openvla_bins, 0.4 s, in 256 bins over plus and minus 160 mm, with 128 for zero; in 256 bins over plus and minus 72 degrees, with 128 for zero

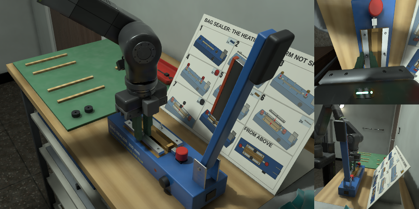R -34 67 795, 0 83 56, 80 -34 50, 15. Base. Camera 571, 1 -83 -55

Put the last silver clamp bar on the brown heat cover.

128 127 128 127 128 128 70 128 128 128
